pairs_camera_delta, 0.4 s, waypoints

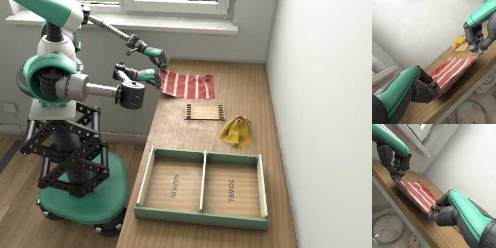R -153 -207 1617, 46 56 69, 83 -54 -12, 0, tips 14 43 124, 21 52 126, 2 49 125, -13 47 122, -28 49 109. L -133 -319 1746, 45 77 44, -82 16 56, 0, tips 14 -41 124, 22 -49 125, 6 -52 127, -13 -47 121, -28 -49 109. Base. Camera 975, 0 -75 -66

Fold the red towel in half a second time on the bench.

R: position x=-4 y=-28 z=-25 rotation rx=-0.5 ry=-0.8 rz=+1.5 thumb thumb_x=+6 thumb_y=+40 thumb_z=-24 index index_x=-3 index_y=-26 index_z=-14 middle middle_x=+4 middle_y=-11 middle_z=-7 ring ring_x=+0 ring_y=+0 ring_z=+0 little little_x=+1 little_y=+1 little_z=+1 | L: position x=-2 y=-28 z=-23 rotation rx=+0.5 ry=-0.7 rz=+1.5 thumb thumb_x=+7 thumb_y=-42 thumb_z=-25 index index_x=-4 index_y=+24 index_z=-13 middle middle_x=-1 middle_y=+15 middle_z=-8 little little_x=+0 little_y=-1 little_z=+0
